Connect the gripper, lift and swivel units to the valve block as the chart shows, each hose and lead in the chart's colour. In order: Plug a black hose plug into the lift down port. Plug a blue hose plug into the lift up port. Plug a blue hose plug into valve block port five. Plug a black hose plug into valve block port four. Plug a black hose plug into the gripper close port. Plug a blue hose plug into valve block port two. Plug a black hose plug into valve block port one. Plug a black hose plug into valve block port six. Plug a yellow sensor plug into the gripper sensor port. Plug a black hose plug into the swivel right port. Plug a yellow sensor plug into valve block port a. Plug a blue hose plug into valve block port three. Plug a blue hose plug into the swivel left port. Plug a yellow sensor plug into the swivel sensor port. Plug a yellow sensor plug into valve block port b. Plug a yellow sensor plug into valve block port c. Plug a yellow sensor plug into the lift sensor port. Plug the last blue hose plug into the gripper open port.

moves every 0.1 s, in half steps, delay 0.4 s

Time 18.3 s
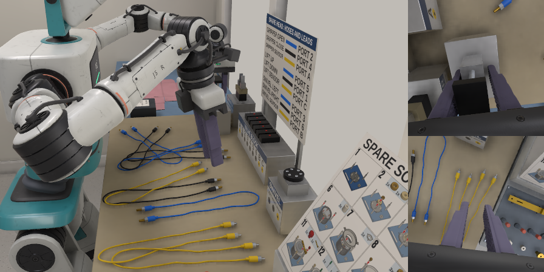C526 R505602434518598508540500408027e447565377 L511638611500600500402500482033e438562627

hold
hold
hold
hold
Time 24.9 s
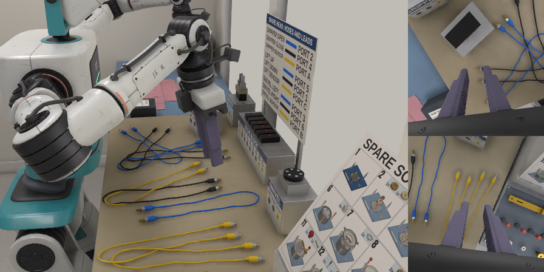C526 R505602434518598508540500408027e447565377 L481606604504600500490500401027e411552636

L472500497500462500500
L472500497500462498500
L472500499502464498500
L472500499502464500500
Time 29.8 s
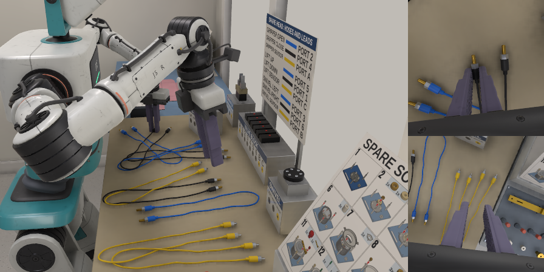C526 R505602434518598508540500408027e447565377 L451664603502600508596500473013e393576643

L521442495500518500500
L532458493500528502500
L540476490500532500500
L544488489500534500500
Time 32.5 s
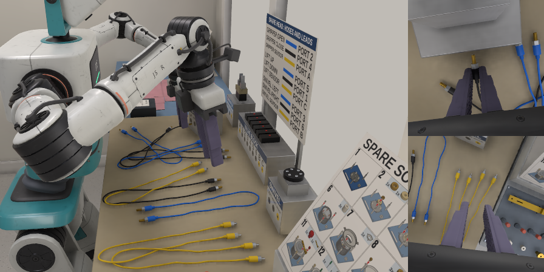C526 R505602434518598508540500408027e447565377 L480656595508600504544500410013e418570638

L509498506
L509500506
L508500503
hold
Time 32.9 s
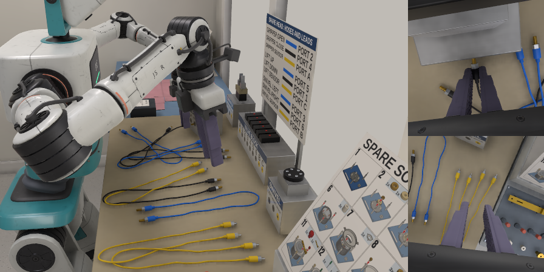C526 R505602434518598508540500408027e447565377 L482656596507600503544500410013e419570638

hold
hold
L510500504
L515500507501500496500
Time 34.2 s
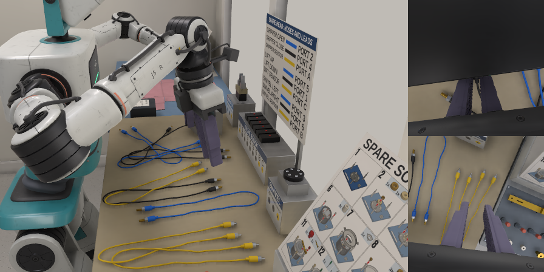C526 R505602434519598508540500408027e447565377 L486656598507600504544500410013e421570637

L506500503
L500500500498500498500
L496498497498500502500
hold
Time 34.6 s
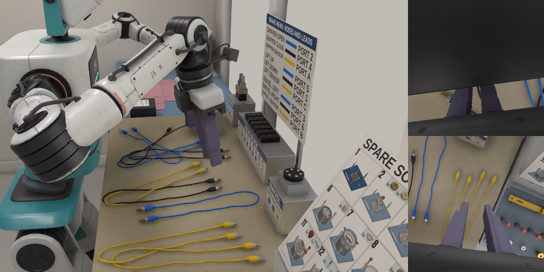C526 R505602434519598508540500408027e447565377 L486656598507600504544501410013e422570637

L496500497
hold
hold
hold
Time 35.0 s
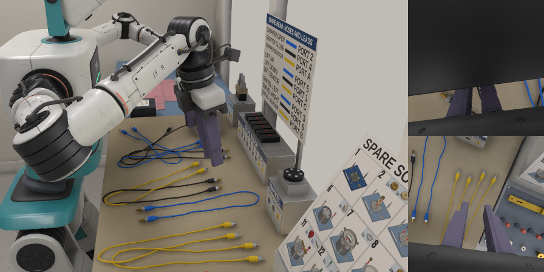C526 R505602434518598508540500408027e447565377 L486656598507600503544500410013e421570637

L494500497500500500511
hold
hold
hold
hold
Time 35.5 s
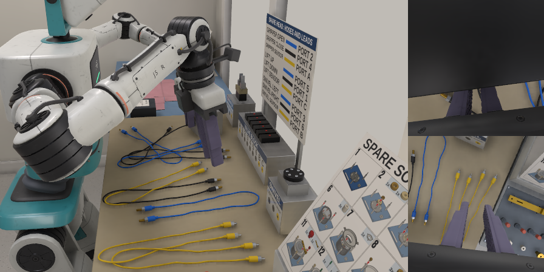C526 R505602434518598508540500408027e447565377 L486656598507600503544500410013e421570637

hold
L500500500
hold
hold
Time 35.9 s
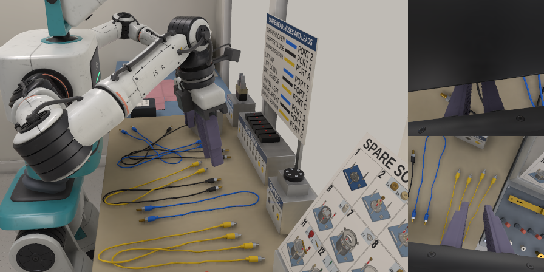C526 R505602434518598508540500408027e447565377 L485656598507600503544500410024e421570637

L498478500
L501458492
L512462463500492500500
L525480433500482500504e559478471
L539496423500480500500
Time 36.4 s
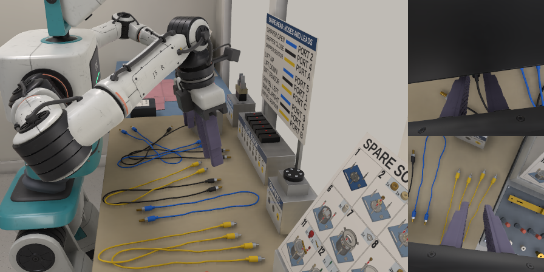C526 R505602434518598508540500408027e447565377 L485655598507600503544500410024e421570637

L546506429500480500500
L534520451500486500500
L519526473500492500500
L506518489
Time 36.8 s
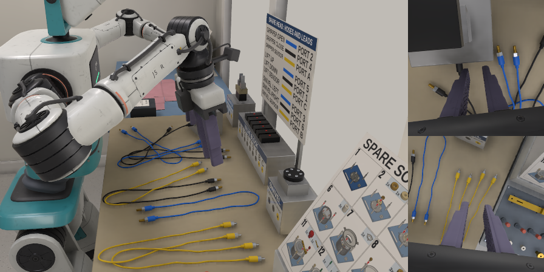C526 R505602434519598508540500408027e447565377 L489649588507600504551500414024e426567635

L502508498
hold
hold
L500524500
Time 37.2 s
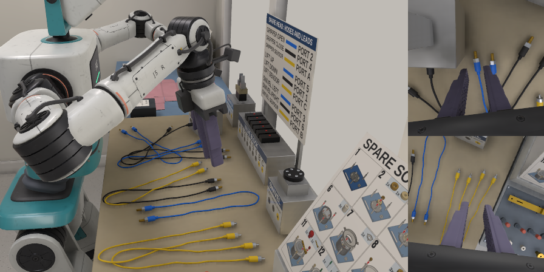C526 R505602434518598508540500408027e447565377 L495653579506600505559501419028e439567627

L502548498
L500554498
L500542500e504512499
L500524500498498498500
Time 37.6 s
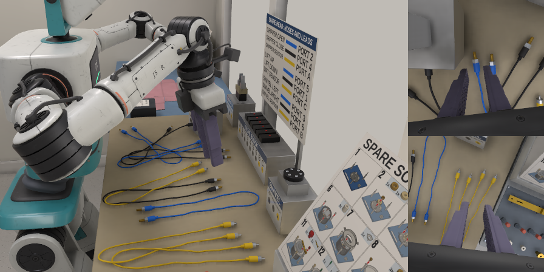C526 R505602434518598508540500408027e447565377 L496654579506600505559500419028e440567627

hold
L500500500500500500500
L500498500500500500473
L500498500500500500500
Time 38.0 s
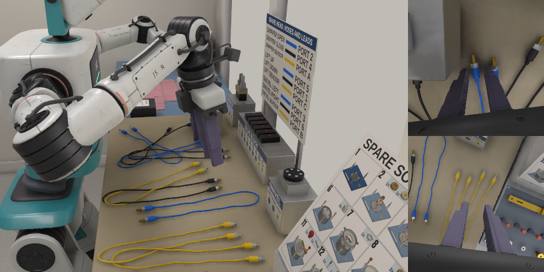C526 R505602434519598508540500408027e447565377 L495664579506600505559500419028e442571626

L500500500
hold
hold
hold
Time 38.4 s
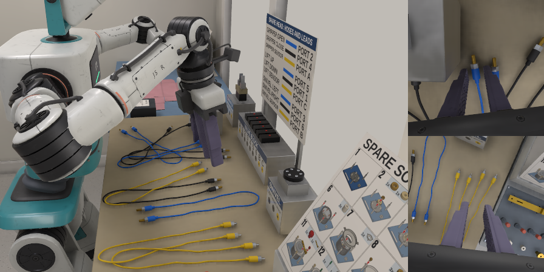C526 R505602434518598508540500408027e447565377 L496664578507600504560500420015e441571626

hold
L500480500
L500456500
L495436493500502500500
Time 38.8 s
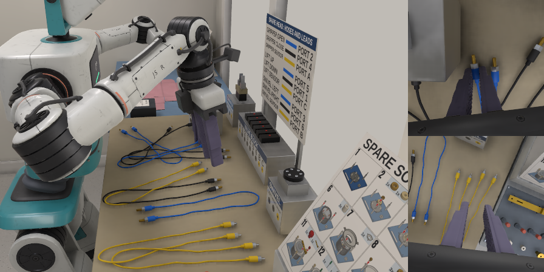C526 R505602434518598508540500408027e447565377 L496664578507600504560500420013e441571626

L484430489500504500500
L464450500500508500500e471474516
L444480519500514502500
L445498552500514502500
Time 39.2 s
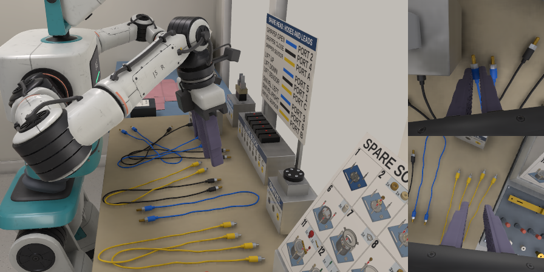C526 R505602434518598508540500408027e447565377 L495658578507600504559499420013e440570626

L452500579500512500500
L459500589502512500500
L464502585502512500500
L471512568502508502500
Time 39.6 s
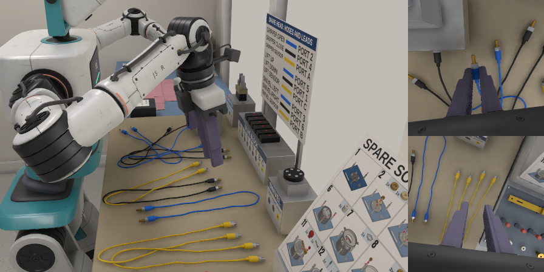C526 R505602434518598508540500408027e447565377 L487649580507600504553499415013e433565631

L480524547502504502500
L490532525502502500500
L499530508e500502500
L500518500
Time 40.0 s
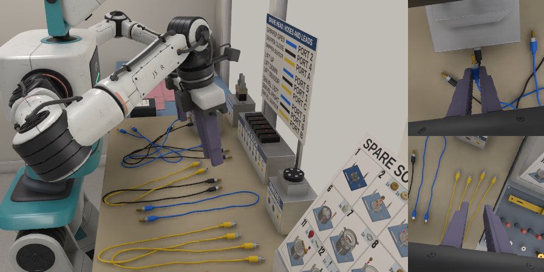C526 R505602434518598508540500409027e447565377 L478650599508600503545499411013e414569640

hold
hold
hold
hold
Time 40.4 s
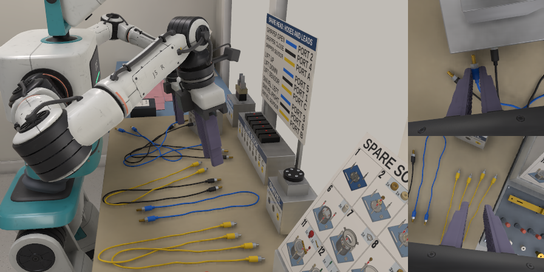C526 R505602434519598508540500408027e447565377 L476656603508600504544500410013e409572641

L506500503
L513500508
L513500508
L510500504
L510500504
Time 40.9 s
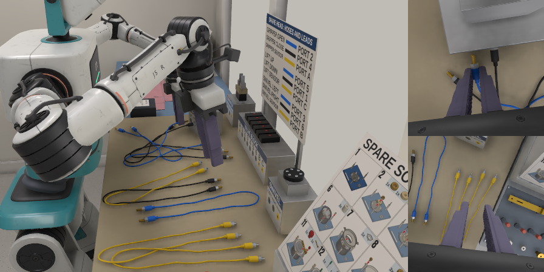C526 R505602434518598508540500408027e447565377 L476656603508600504544500410013e409572641

L511500506
L510500504
hold
hold
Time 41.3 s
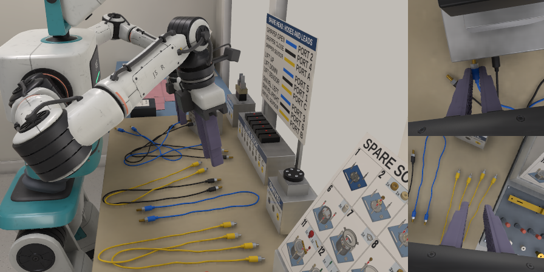C526 R505602434518598508540500408027e447565377 L478656605508600504544500410013e411571641

hold
L513500506
L517500509501502496500
L522502512503502494500
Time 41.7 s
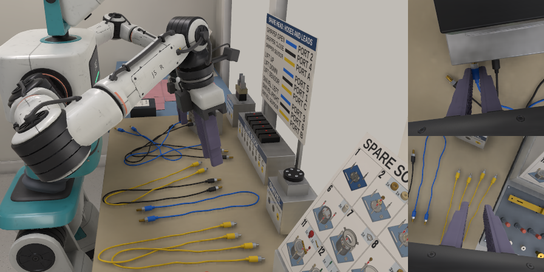C526 R505602434519598508540500408027e447565377 L479656605507600503544500410013e412571640

L528502515503500492500
L523502510
L524502512
L526502512503500494500
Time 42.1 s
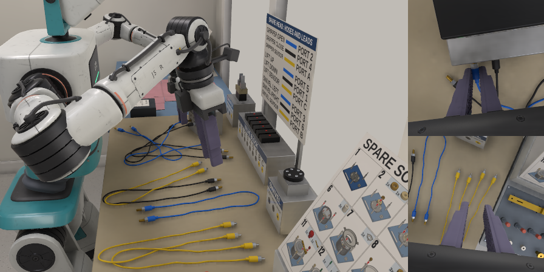C526 R505602434519598508540500408027e447565377 L480656605507600503543500410013e413571640

L524502512
hold
hold
L513502506501500494500
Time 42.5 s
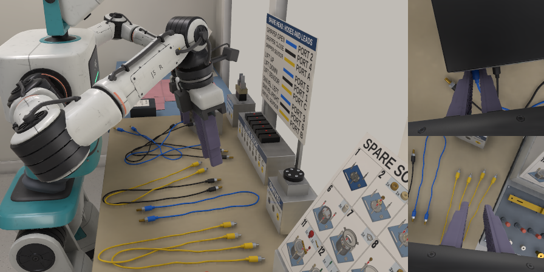C526 R505602434519598508540500408027e447565377 L481656606507600504544500410013e413571640

L506500503501500496500
L500500500500500500500
L496500497
L494500497
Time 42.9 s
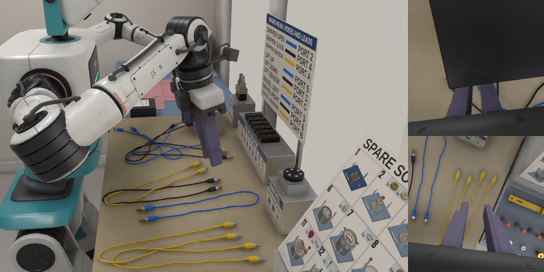C526 R505602434519598508540500408027e447565377 L482656606507600504544500410013e414571640

L494500497498500502500
hold
hold
hold
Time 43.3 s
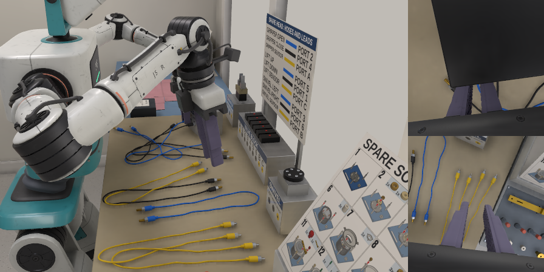C526 R505602434518598508540500408027e447565377 L482656606508600504544500410013e413571640

L494500497
L500500500500500500500
hold
hold
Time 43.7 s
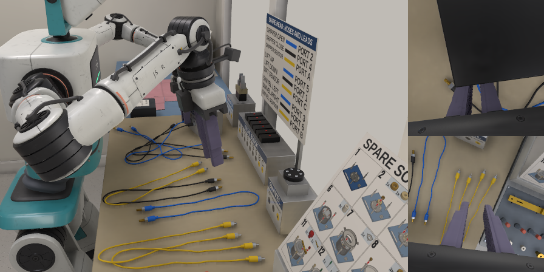C526 R506602434518598508540500408027e447565377 L482656606508600503544500410013e413571640

hold
L498500500500500500511
hold
hold
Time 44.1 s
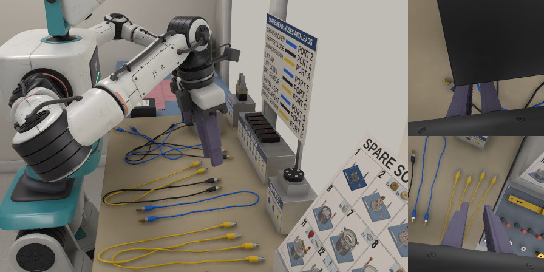C526 R505602434518598508540500408027e447565377 L482656606508600503544500410013e413571640

hold
hold
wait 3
L496478497
L493458491500500502500
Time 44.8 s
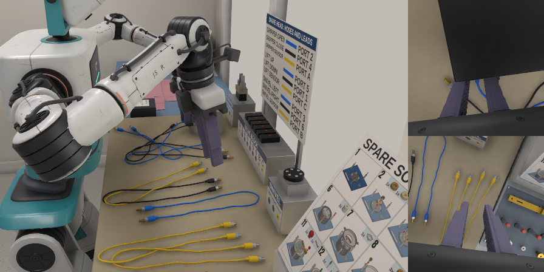C526 R505602434518598508540500408027e447565377 L482656606508600503544500410024e413571640

L498466461500502502500
L504486426500506500504
L517496408500508500500
L528498401500506500500e585480463
L539498401500506500500e593478452
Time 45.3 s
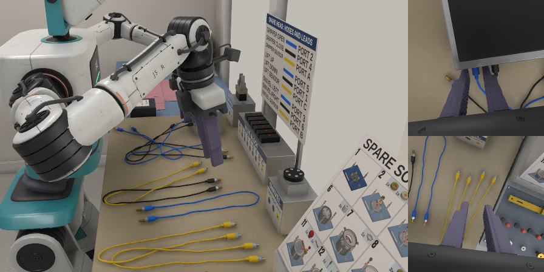C526 R505602434518598508540500408027e447565377 L481651605508600503544500410024e412571640

L549498411500508500500
L562500443498508500500
L572500479498508500500
L553514499
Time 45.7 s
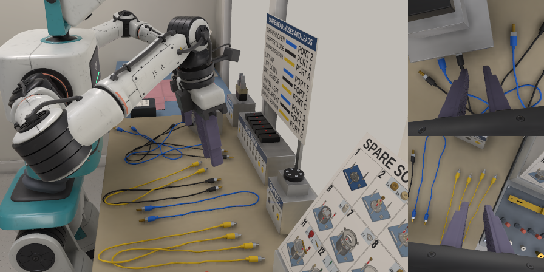C526 R505602434519598508540500408027e447565377 L484650587507600503540500408028e426567635

L528526505
L510520504
L504508503
hold
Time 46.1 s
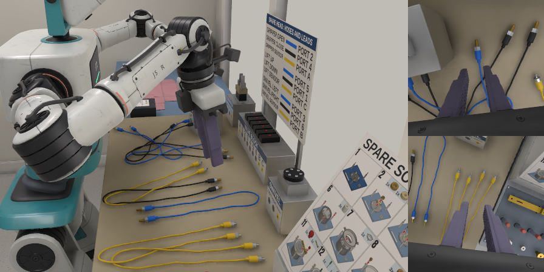C526 R505602434519598508540500408027e447565377 L497649574507600503534500406028e442566625

hold
L500524498500502500500
L502548498e511514492
L502554498
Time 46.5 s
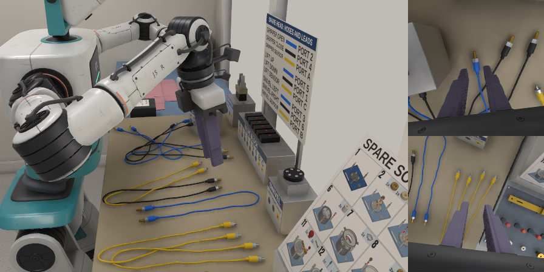C526 R505602434519598508540500408027e447565377 L501653575507600502534500406028e444568624

L500542500500500498500
L498526500
L500508500
hold
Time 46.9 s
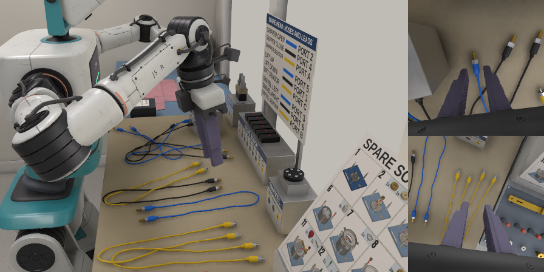C526 R505602434519598508540500408027e447565377 L501658574507600502533500406028e445570623

L500498500500500500473
hold
hold
hold
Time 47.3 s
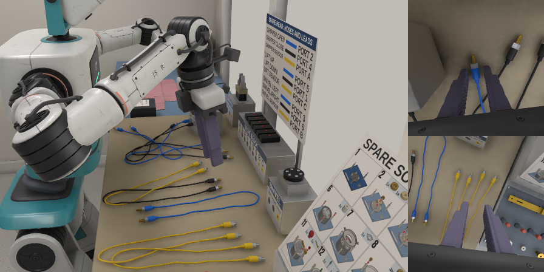C526 R505602434518598508540500408027e447565377 L501664574508600503533500406028e446573622

hold
hold
hold
hold
L500480500
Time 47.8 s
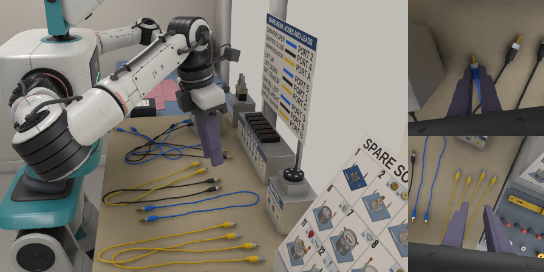C526 R505602434518598508540500408027e447565377 L501664574508600503533500406012e446573622

L502456498
L510438486500502500500
L523436469500504500500
L541454446500508500500
L557476426500510500500e557488434
L562492417500512500500e561496423
